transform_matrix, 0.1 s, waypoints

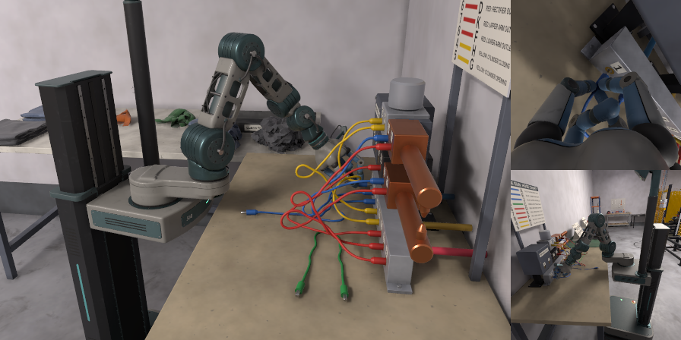R 575 310 41, 63 13 -76, 21 -98 0, 3, tips 0 -12 159, 20 0 156, 0 10 157, 23 0 98. Base. Camera 757 -962 601, -34 86 -38, 93 36 -2
matrix: 0.747 0.211 0.631 0.575 0.163 -0.977 0.135 0.310 0.645 0.002 -0.764 0.041; gripper: 0.003; thumb: 0.000 -0.012 0.159; index: 0.020 0.000 0.156; middle: 0.000 0.010 0.157; ring: 0.023 0.000 0.098
base: 0.000 0.000 0.000

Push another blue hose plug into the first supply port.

matrix: 0.749 0.209 0.629 0.579 0.161 -0.978 0.133 0.309 0.643 0.002 -0.766 0.041; gripper: 0.000; thumb: 0.000 -0.006 0.154; index: 0.018 0.000 0.156; middle: 0.000 -0.005 0.148; ring: 0.023 0.000 0.099
base: 0.000 0.000 -0.001
